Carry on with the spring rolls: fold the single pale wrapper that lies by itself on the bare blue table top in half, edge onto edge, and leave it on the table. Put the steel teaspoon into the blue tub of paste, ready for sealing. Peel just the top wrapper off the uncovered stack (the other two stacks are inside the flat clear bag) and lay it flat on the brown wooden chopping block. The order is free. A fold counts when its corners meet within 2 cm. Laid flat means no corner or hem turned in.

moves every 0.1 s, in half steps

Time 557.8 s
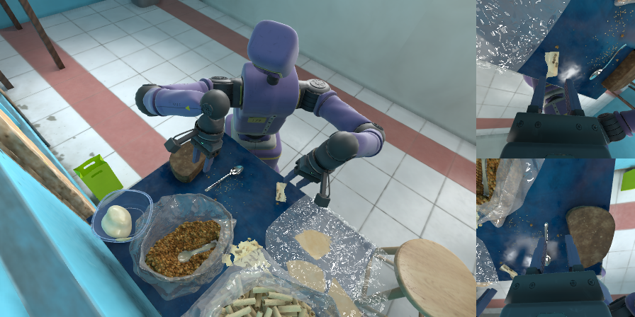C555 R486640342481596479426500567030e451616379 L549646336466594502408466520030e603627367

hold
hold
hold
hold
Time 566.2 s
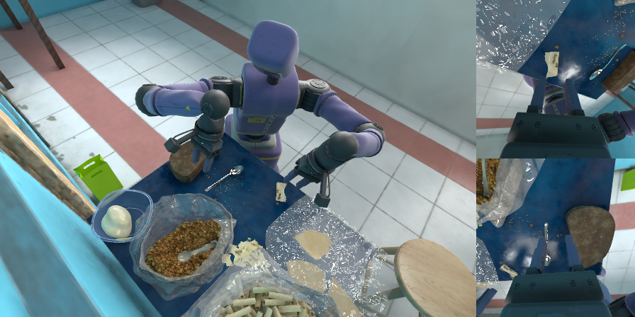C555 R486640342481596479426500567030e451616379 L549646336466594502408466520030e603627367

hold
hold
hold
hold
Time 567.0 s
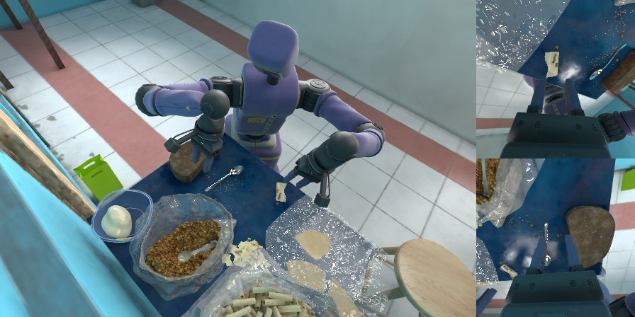C555 R486640342481596479426500567030e452616379 L549646336466594502408466520030e603627367

hold
hold
hold
hold
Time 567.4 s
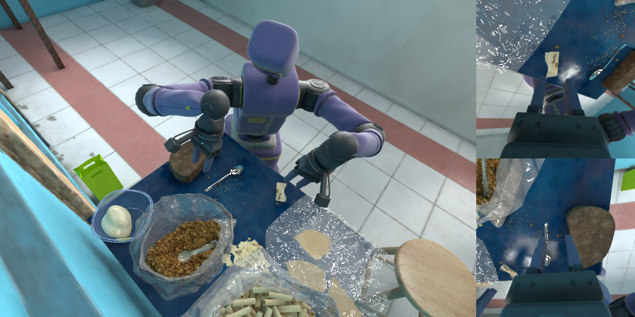C555 R486640342481596479426500567030e451616379 L549646336466594502408466520030e603627367

hold
L495512514500498497500e500500500
L488528526502494494500
L482536534504492491500
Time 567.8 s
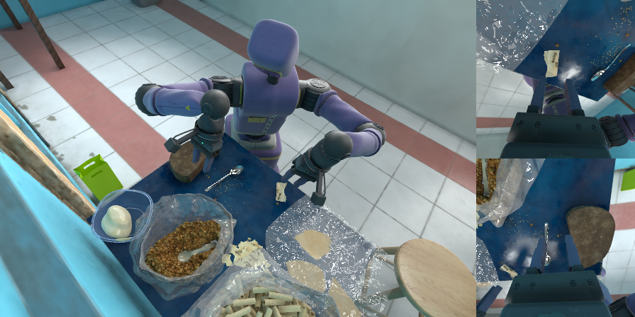C555 R486640342481596479426500567030e451616379 L547649338468595502407469518030e604627367

L480540537506492489500
L484534531503494492500
L492524521501496496500
L498518513501496498500
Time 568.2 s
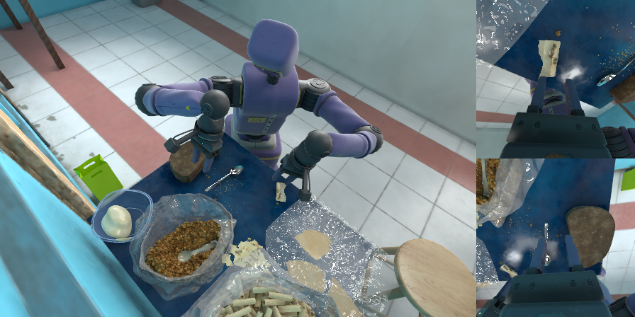C555 R486640342481596480426500567030e451616379 L544657344474597502404474513030e603630367

L501516506
L502514501
L502512501
hold
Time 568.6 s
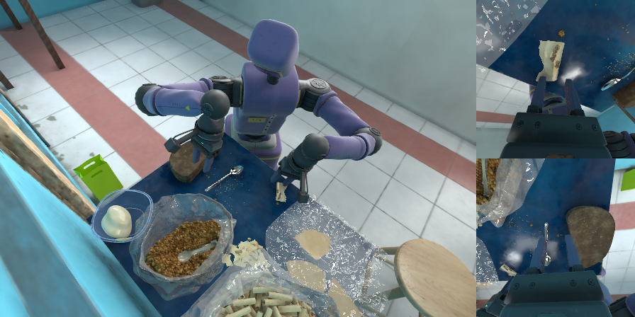C555 R486640342481596479426500567030e451616379 L544660344474597502404474511030e604631367

hold
L500502503
hold
hold
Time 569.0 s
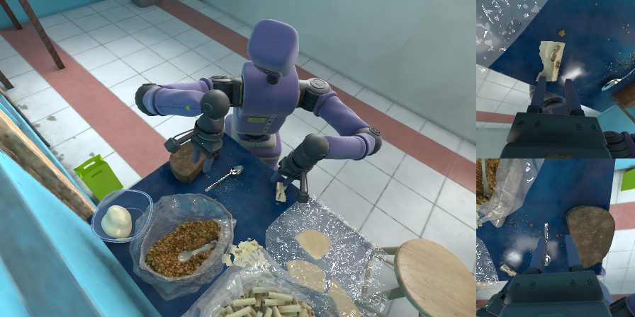C555 R486640342481596479426500567030e451616379 L544660345475597502404474511030e604631367

hold
hold
hold
hold
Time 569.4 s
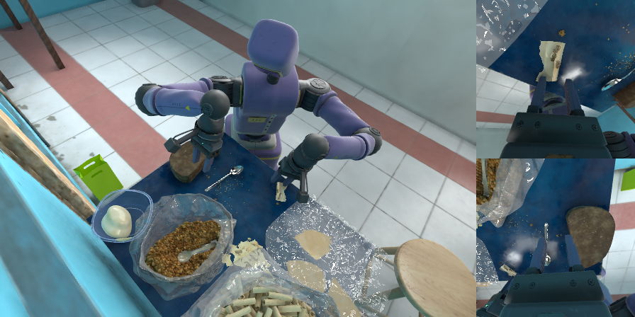C555 R486640342481596479426500567030e451616379 L544660345475597502404474511030e604631367

hold
hold
hold
hold
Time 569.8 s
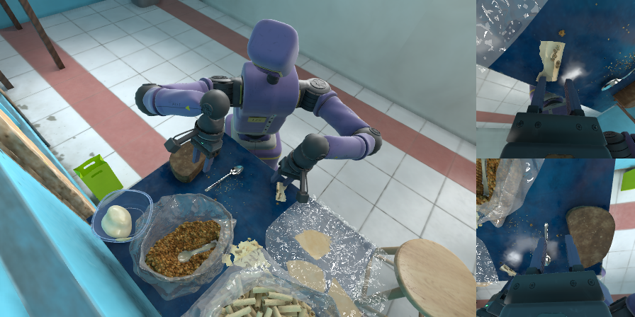C555 R486640342481596479426500567030e451616379 L544660345475597502404474511030e604631367

hold
hold
hold
hold
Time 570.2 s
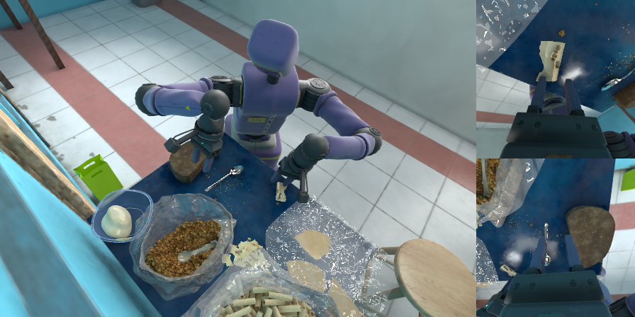C555 R486640342481596479426500567030e451616379 L544660345475597502404474512030e604631367

hold
hold
hold
hold
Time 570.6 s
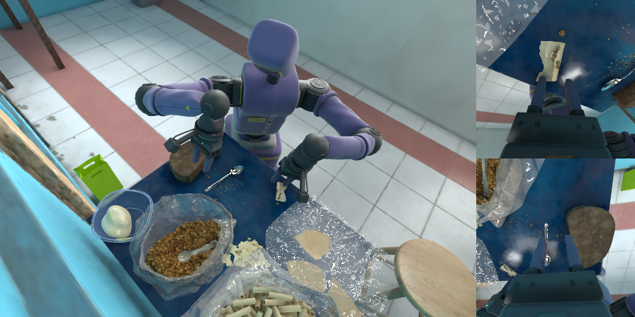C555 R486640342481596479426500567030e451616379 L544660345475597502404474512030e604631367

hold
hold
hold
hold
